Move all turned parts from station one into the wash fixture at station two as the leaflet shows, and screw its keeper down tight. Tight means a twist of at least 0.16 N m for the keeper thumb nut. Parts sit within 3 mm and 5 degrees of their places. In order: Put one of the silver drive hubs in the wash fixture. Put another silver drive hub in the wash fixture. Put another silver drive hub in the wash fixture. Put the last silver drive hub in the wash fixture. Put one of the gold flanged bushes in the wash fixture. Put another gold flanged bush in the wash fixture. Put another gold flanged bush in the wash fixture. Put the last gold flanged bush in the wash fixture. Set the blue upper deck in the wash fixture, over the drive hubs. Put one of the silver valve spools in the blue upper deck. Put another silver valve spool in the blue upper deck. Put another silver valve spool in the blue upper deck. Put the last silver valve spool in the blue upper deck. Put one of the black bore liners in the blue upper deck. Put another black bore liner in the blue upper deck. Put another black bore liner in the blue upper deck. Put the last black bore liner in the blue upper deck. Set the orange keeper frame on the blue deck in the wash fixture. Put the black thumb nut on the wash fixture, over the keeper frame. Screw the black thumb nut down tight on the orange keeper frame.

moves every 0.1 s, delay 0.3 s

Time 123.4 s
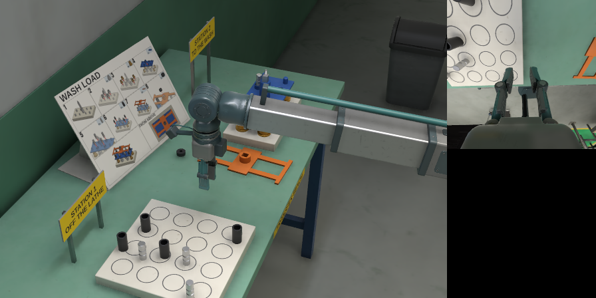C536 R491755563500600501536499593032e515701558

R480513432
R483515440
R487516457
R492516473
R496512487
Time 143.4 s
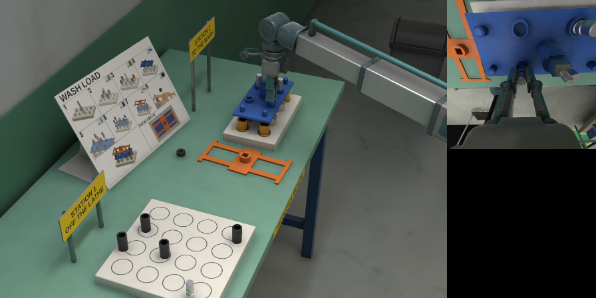C536 R538760673500600500536500593017e556704656

hold
R500501500500500500510
hold
hold
hold
R500495500
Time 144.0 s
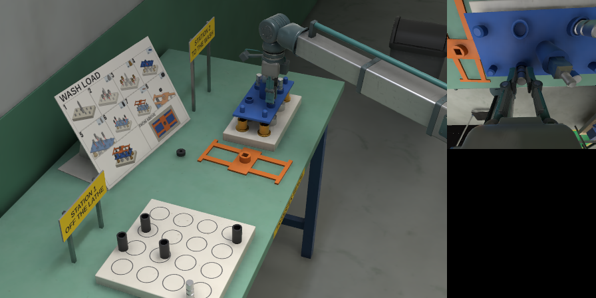C536 R538760673500600500536500593020e556705656

R500487500
R500477499
R499470497
R496472488
R492479475
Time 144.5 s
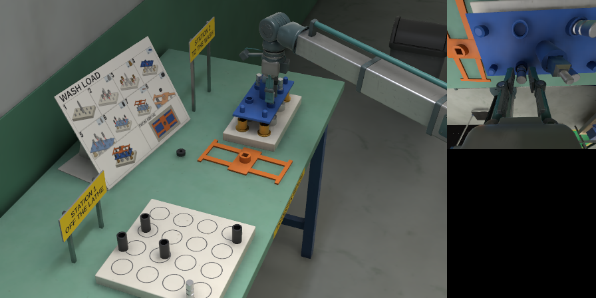C536 R538758673500600500536500593027e556704656

R487489459
R482497444
R479502435
R477504430
R477505429
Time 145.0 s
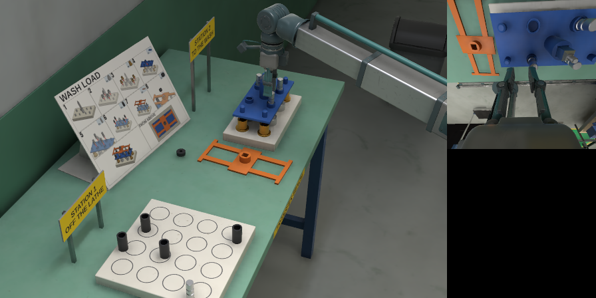C536 R536750665500600500536500593027e555696650

R477506428
R477506428500500500505
R477506428
R476505428
R476505428
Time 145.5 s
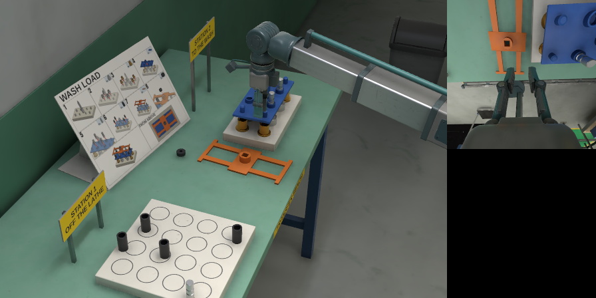C536 R528751641500600500536500593027e548697626

R476505428
R477505428
R477505428
R477505428
R477505428
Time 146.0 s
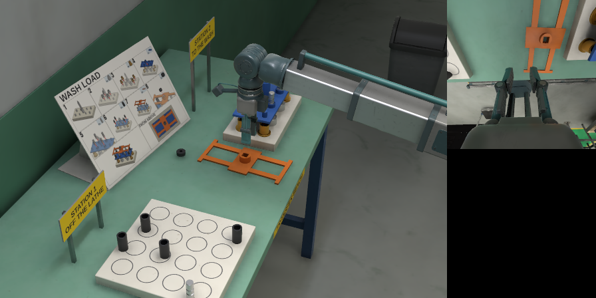C536 R518754609500600501536499593032e541699600

R477505428
R477505428
R477506428
R476506428
R476505428
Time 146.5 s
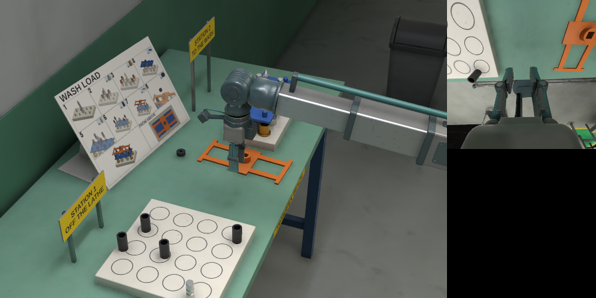C536 R509756581500600501536499593032e534701576

R476505428
R477505428
R477505428
R477505428499500500500
R476505428
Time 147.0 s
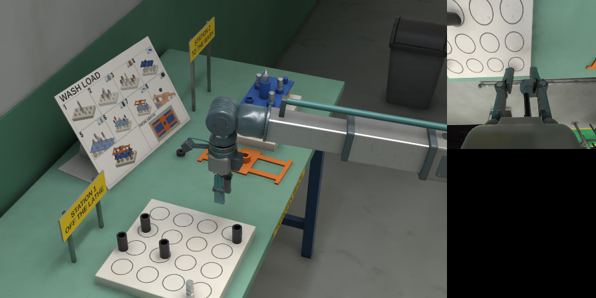C536 R500758552500600501536499593032e526703551

R476506428
R477506428
R477505428
R478506432
R479508437
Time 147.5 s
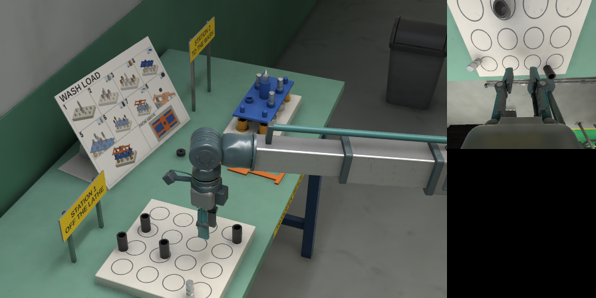C536 R491760524500600500536500593032e517705526

R484511450
R489513466
R494512481
hold
R499504497
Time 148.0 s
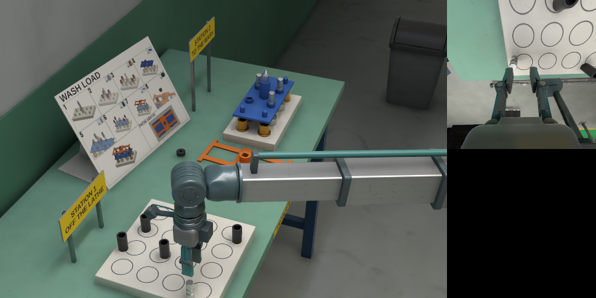C536 R483763499500600500536500593032e508707503

hold
hold
R500507500
R500515500
R500523501
R500526501
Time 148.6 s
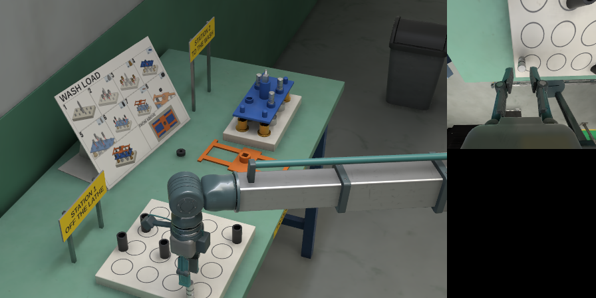C536 R482765496500600500536500593032e507710499

R500524500
R501519500
R500511500
hold
R500502500
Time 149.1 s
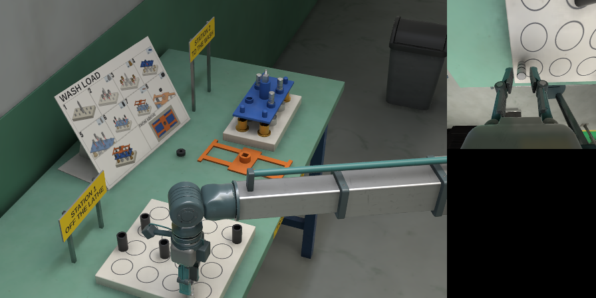C536 R482773496500600500536500593032e507717500

R500501500500500500468
hold
hold
hold
hold
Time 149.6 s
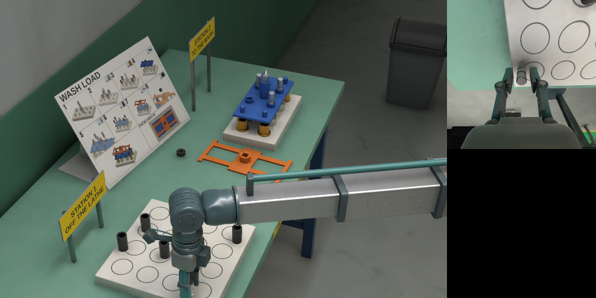C536 R482776496500600500536500593032e507719499

hold
R500499500
R500492500
R500484500
R500478500
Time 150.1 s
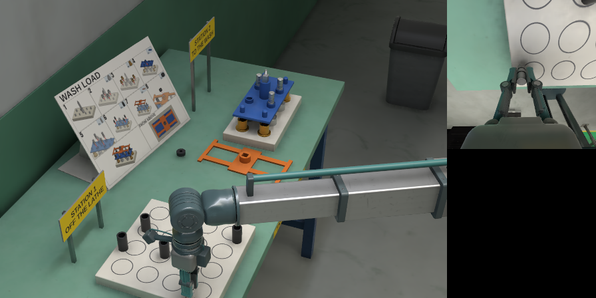C536 R482776496500600500536500593017e507719499

R500478500
R500484500
hold
hold
hold
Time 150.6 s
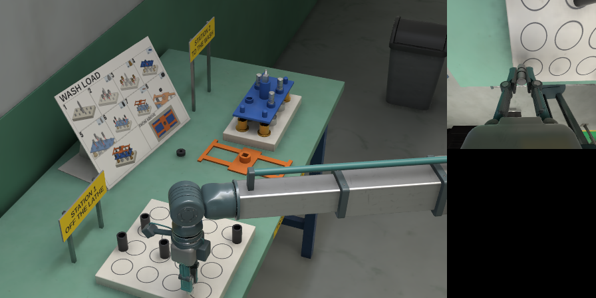C536 R482771496500600500536500593017e507714499

hold
R501493505
R503487512
R507484529
R510486545
R514489559
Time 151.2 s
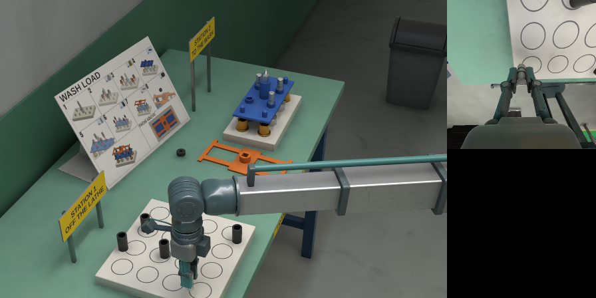C536 R482768496500600500536500593017e507712500

R515492567
R517493571
R517493574
R517493574
R517492575
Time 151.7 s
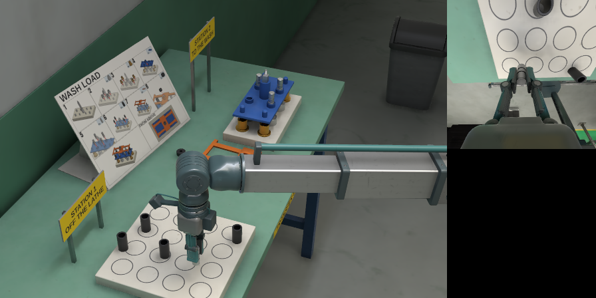C536 R486763513500600500536500593017e511708515

R517492574
R517493574
R517493574
R517493574
R517493574
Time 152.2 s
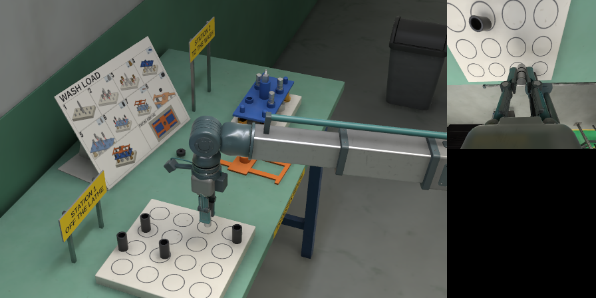C536 R492761539500600500536501593017e517706540

R517493574
R517493574
R517493574
R517493574
R517493574
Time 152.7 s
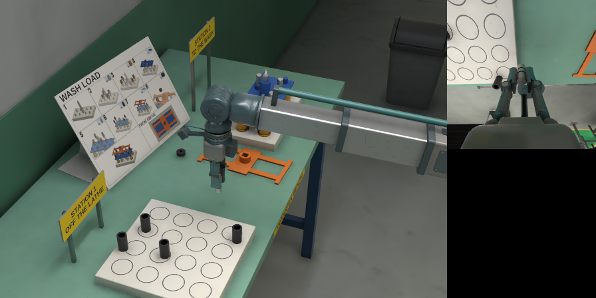C536 R499758572500600500536500593017e523703566

R517493574
R517492575
R517492575
R517492574
R517493574
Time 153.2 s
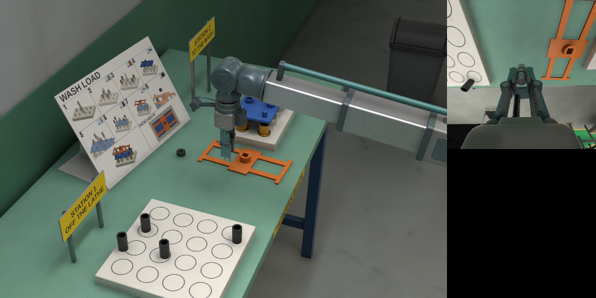C536 R505755601500600500536500593017e528701592

R517493574
R517493574
R517493574
R517493574
R517493574
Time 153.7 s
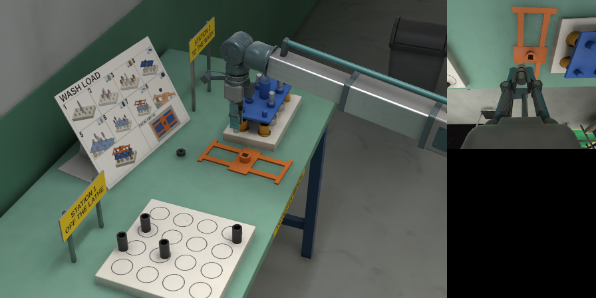C536 R511752630500600500536500593017e532698618

R517493574
R516495573
R515502565
R512510553
R508518535
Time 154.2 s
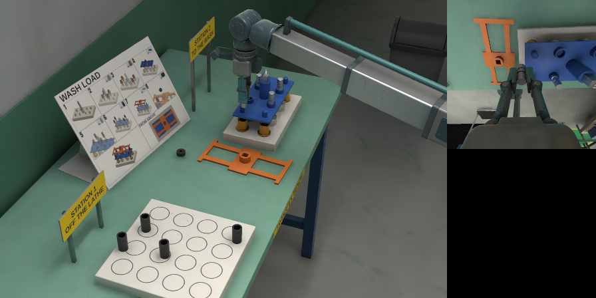C536 R517750660500600500536500593017e537696645

R505522520
R502522509
R501519504
R500516501
R500513500
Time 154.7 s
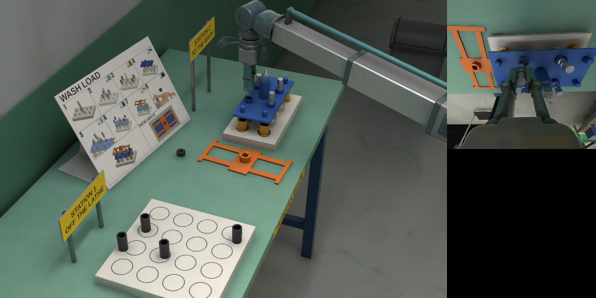C536 R521754679500600500536500593017e540699663

hold
R500504500
hold
hold
hold
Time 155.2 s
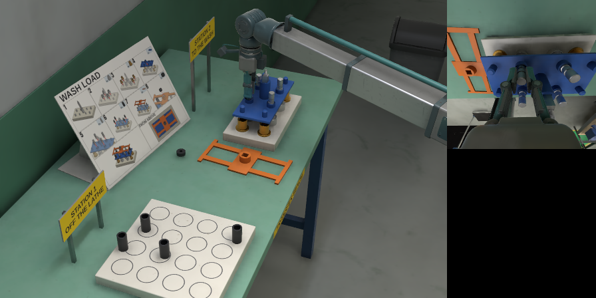C536 R522760680500600500536500593017e540705663

R500501500500500500510
hold
hold
hold
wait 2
R500495500
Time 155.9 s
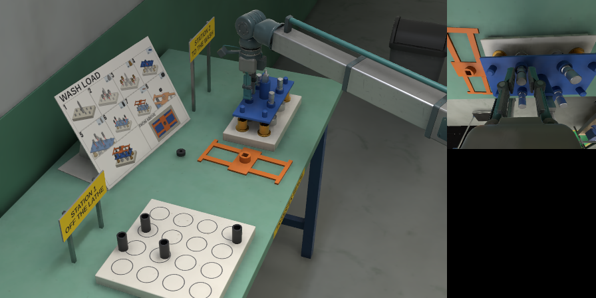C536 R522761680500600500536500593027e540705663

R500486500
R500477499
R500470497
R499472487
R498480473
R496490456
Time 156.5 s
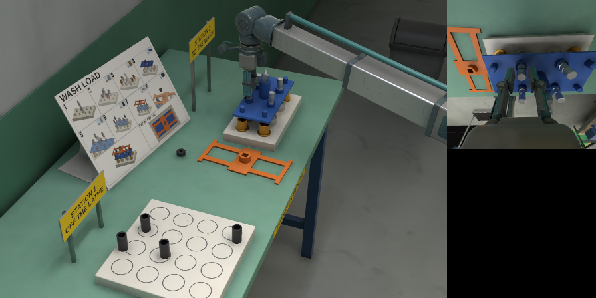C536 R522756680500600500536500593027e540702663

R494498442
R493504432
R493507427
R493508425500500500512
R493507425
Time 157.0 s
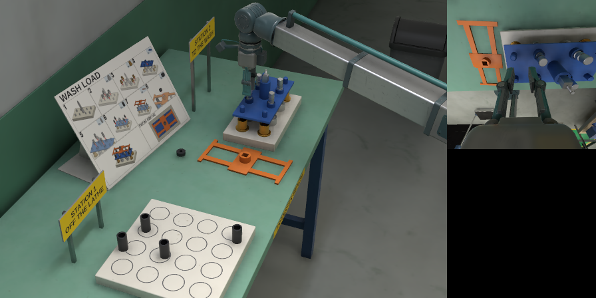C536 R520750666500600500536500593027e540696653

R493507425
R493507425
R493508424
R493508424
R493508424
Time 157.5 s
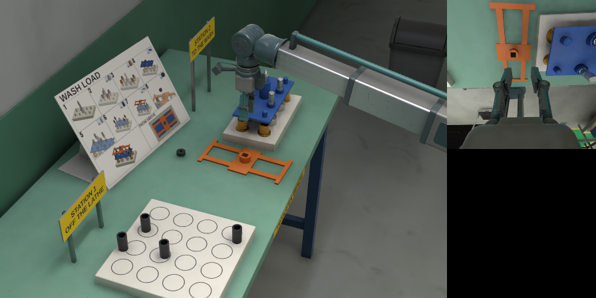C536 R518753637500600501536500593039e539699626

R493507425
R493507425
R493507425
R493508425
R493508425
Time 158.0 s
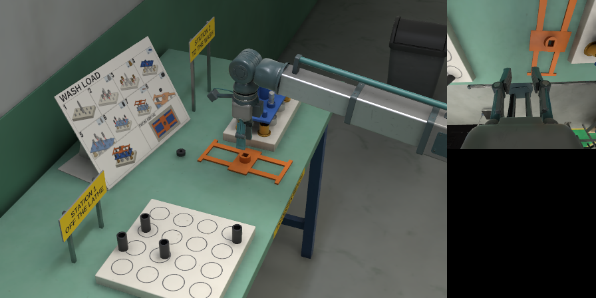C536 R515756607500600501536499593039e538702599

R493508425
R493508424
R493508424
R493508424
R493508428
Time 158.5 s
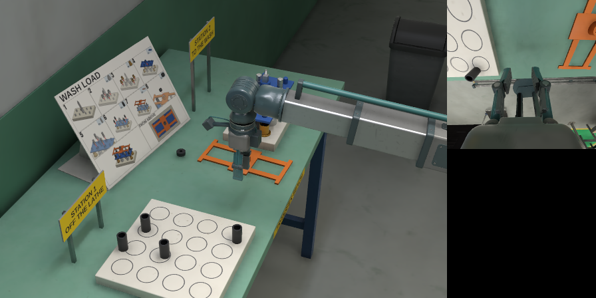C536 R513759577500600501536499593039e537704572

R494510434
R495512447
R497514464
R498513480
hold
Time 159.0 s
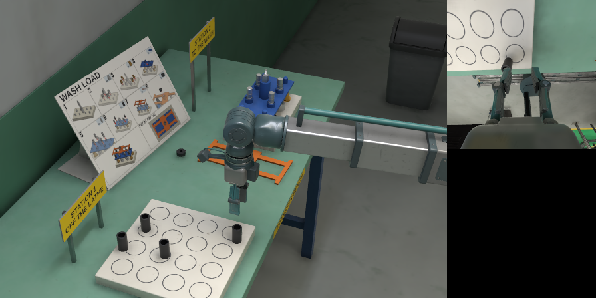C536 R510763549500600501536499593039e535707547

hold
hold
hold
R500507500
R500515499
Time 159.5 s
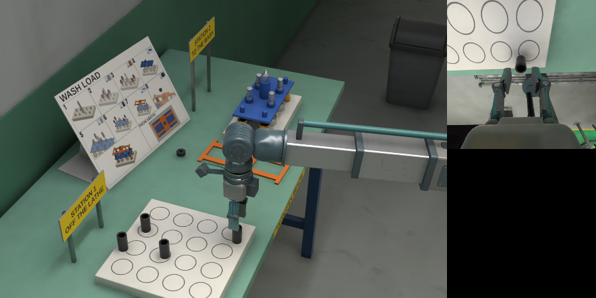C536 R510766542500600500536500593039e535711539

R499522499
R499525499
R499522500
R500518500
R500511500
hold
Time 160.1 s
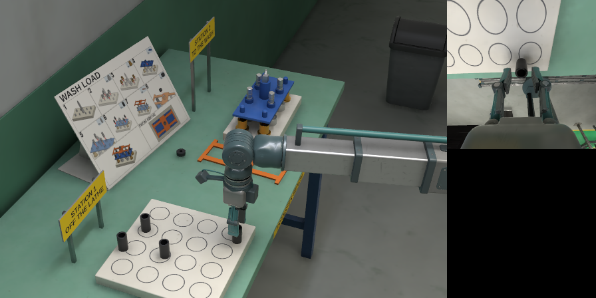C536 R510772541500600500536500593039e535716539

hold
R500501500500500500461
hold
hold
hold
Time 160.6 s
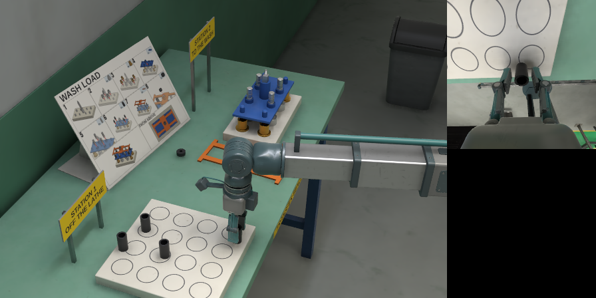C536 R510777541500600500536500593039e535720539

hold
hold
R500498500
R500492500
R500484500
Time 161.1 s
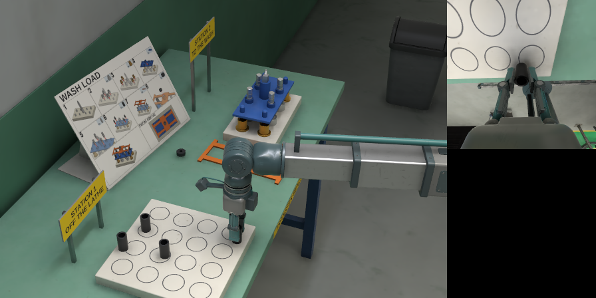C536 R510777541500600500536500593024e535720539

R500479500
R500478500
R500484500
hold
hold
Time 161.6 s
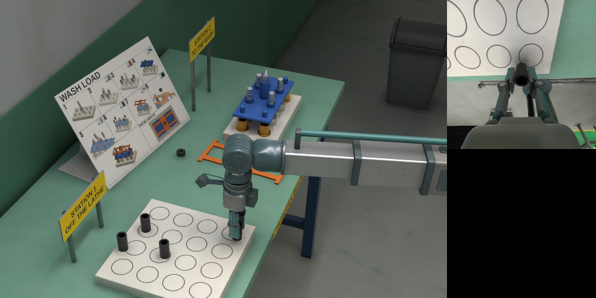C536 R510773541500600500536500593024e535717539

hold
hold
R501492505
R502485513
R505479529
R508478545
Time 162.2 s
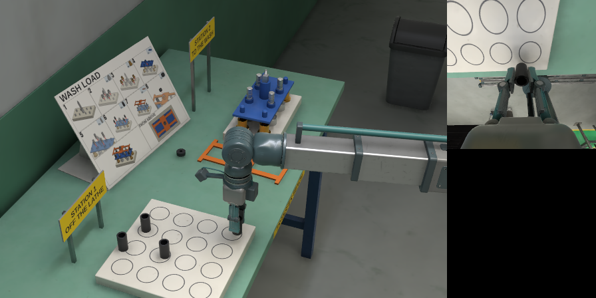C536 R510769541500600500536500593024e535713539

R510479560
R511480569
R512480573
R513480575
R513481575
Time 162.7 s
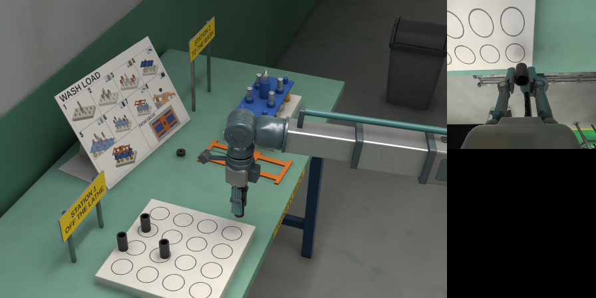C536 R511762553500600500536500593024e536707550

R512481575
R512480575
R512480575
R513480575
R513480575
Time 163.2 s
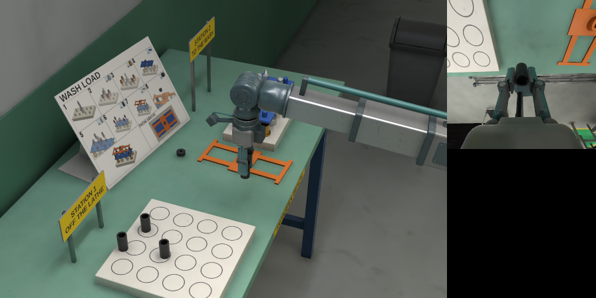C536 R515755580500600500536500593024e539701575

R513480575
R512480575
R512481575
R512481575
R513480575
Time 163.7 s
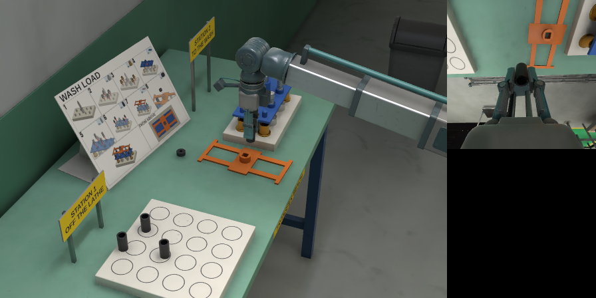C536 R520747612500600500536500593024e542694601

R513480575
R513480575
R512480575
R512480575
R512480575
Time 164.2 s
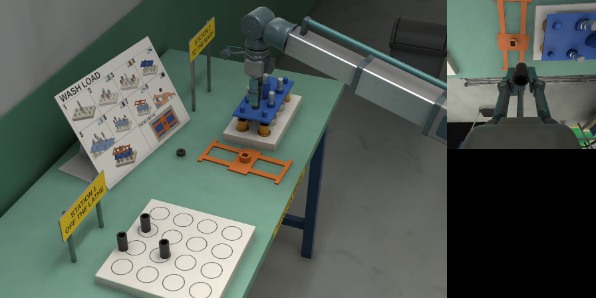C536 R525739642500600500536500593024e545687628

R512480575
R512480575
R512480575
R513482574
R513490573
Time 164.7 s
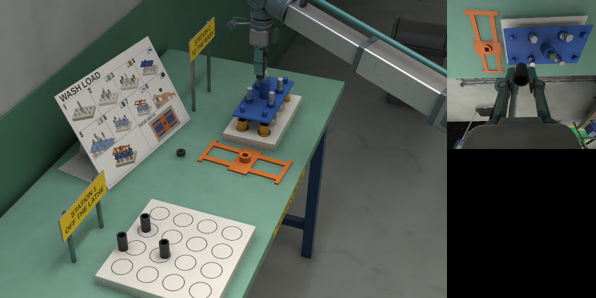C536 R529732671500600500536500593024e547680655

R512502569
R510521561
R508539550
R506555536
R504564524
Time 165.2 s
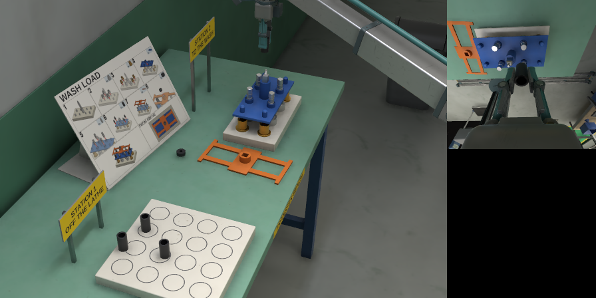C536 R533726700500600500536500593024e550674682

R502561513
R501552506
R500537502
R500526500
R500519500
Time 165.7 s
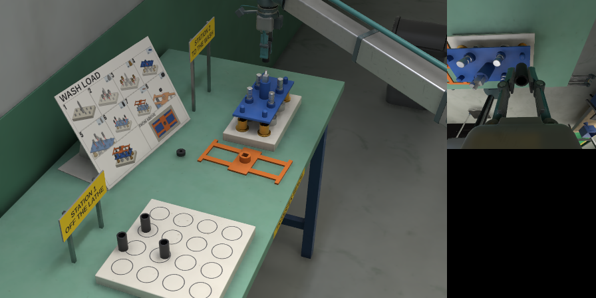C536 R536746715500600500536500593024e551692696

R500516500
R500514500
R500512500
R500509500
hold
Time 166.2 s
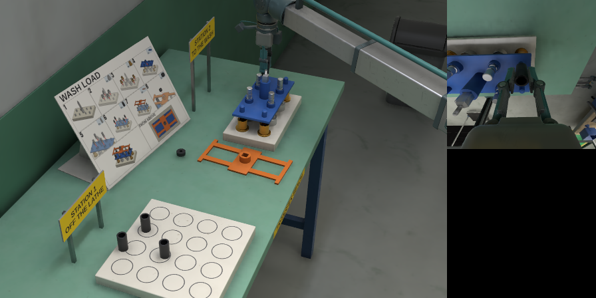C536 R536758716500600500536500593024e551703696

hold
hold
R500500500500500500510
hold
hold
hold
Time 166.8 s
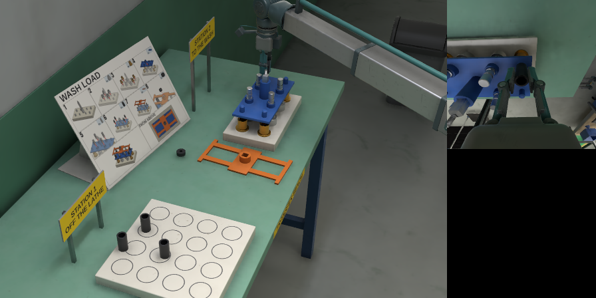C536 R536761716500600500536500593024e551706696

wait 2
R500499500
R500492500
R500482500
R499468498
R497459493
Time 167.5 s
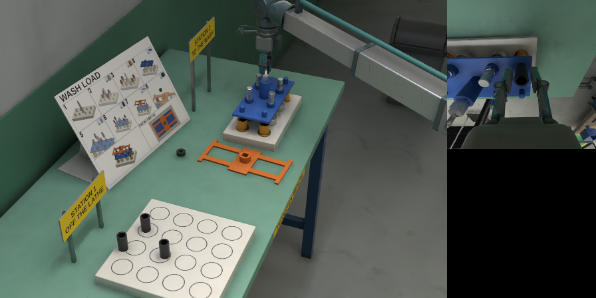C536 R536761716500600500536500593034e551706696

R491458481
R484465468
R476476454
R471487444
R467498438
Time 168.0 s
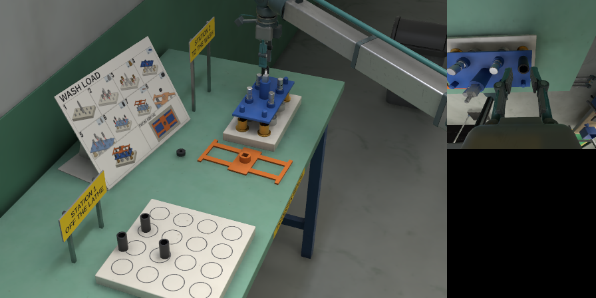C536 R535750714500600500536500593034e551695695

R466504436
R465507434
R465508434500500500505
R465508434
R465509434
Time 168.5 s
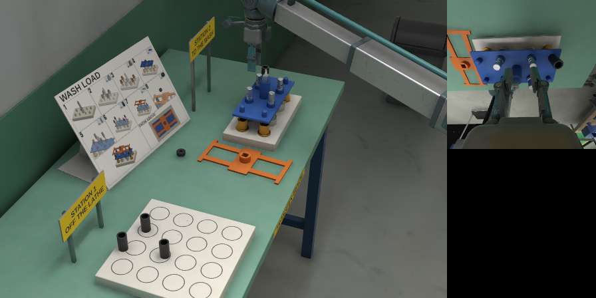C536 R524744693500600500536500593034e541691675

R465509434
R466509434
R466509434
R466509434
R465509434
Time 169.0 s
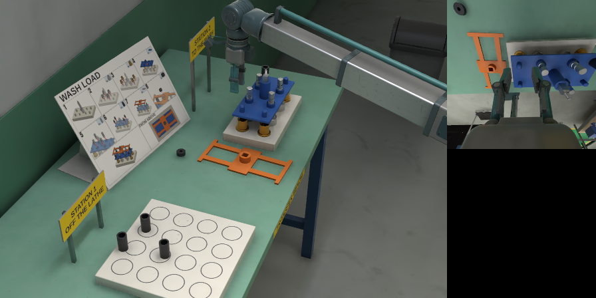C536 R510747667500600501536499593039e530694651

R465508434
R465508434
R466508434
R466509434
R465509434
